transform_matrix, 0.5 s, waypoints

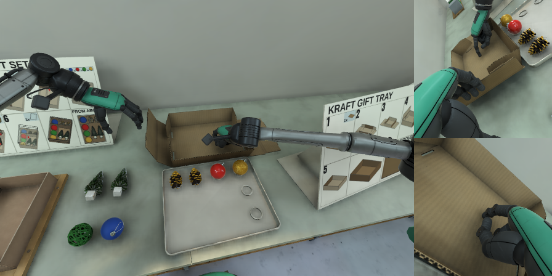R 523 -188 7, 5 1 -100, 100 0 5, 0, tips 32 78 94, 28 110 121, 5 41 64, -10 38 59, -22 38 54. L 585 128 119, 0 -10 -99, 3 99 -10, 76, tips 15 0 124, 21 -92 125, 4 -90 125, -12 -90 122, -28 -96 106. Base. Head -14 38. Camera 141 -20 484, 67 -19 -71, -24 -97 3
right matrix: 0.003 0.999 0.052 0.523 1.000 -0.003 0.011 -0.188 0.011 0.052 -0.999 0.007; gripper: 0.000; thumb: 0.032 0.078 0.094; index: 0.028 0.110 0.121; middle: 0.005 0.041 0.064; ring: -0.010 0.038 0.059; little: -0.022 0.038 0.054
left matrix: -0.999 0.033 -0.005 0.585 0.033 0.994 -0.105 0.128 0.001 -0.105 -0.994 0.119; gripper: 0.076; thumb: 0.015 0.000 0.124; index: 0.021 -0.092 0.125; middle: 0.004 -0.090 0.125; ring: -0.012 -0.090 0.122; little: -0.028 -0.096 0.106
base: 0.000 0.000 0.000
head: -0.243 0.664

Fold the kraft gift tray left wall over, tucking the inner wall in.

right matrix: 0.015 1.000 -0.003 0.520 1.000 -0.015 0.004 -0.190 0.004 -0.003 -1.000 -0.007; thumb: 0.033 0.078 0.094; index: 0.028 0.097 0.125; ring: -0.010 0.037 0.059
left matrix: -0.999 0.031 -0.010 0.587 0.031 0.992 -0.119 0.114 0.006 -0.120 -0.993 0.094; gripper: 0.054; thumb: 0.015 -0.012 0.125; index: 0.021 -0.080 0.125; middle: 0.004 -0.079 0.125; ring: -0.012 -0.081 0.122; little: -0.028 -0.083 0.109
